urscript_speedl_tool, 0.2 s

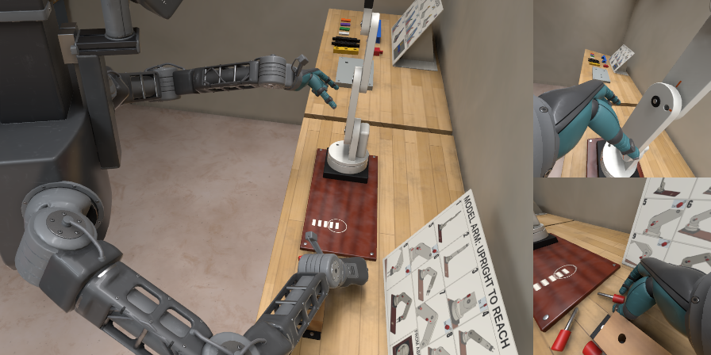R 219 963 832, -9 85 52, 98 0 17, 13, tips 16 27 124, 15 66 125, 6 44 75, -10 40 66. L 215 713 1273, 79 59 -13, -16 0 -99, 64, tips 15 7 124, 15 -100 125, 6 -43 74, -10 -40 66. Base. Camera 978, 2 63 78, 100 -3 0

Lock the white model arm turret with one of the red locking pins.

speedl(in_tool([0.006, -0.005, -0.003, 0.00, 0.00, 0.00]), a=5) # right
rq_move(238) # right
set_thumb([-0.001, 0.015, 0.000]) # right
set_index([0.001, -0.019, 0.001]) # right
set_middle([0.000, 0.000, 0.000]) # right
set_ring([0.000, 0.000, 0.000]) # right
speedl(in_tool([0.000, 0.000, 0.000, 0.00, 0.00, 0.00]), a=5) # left
rq_move(85) # left
set_thumb([0.000, 0.000, 0.000]) # left
set_index([0.000, 0.000, 0.000]) # left
set_middle([0.000, 0.000, 0.000]) # left
set_ring([0.000, 0.000, 0.000]) # left
set_base([0.000, 0.000, 0.00])
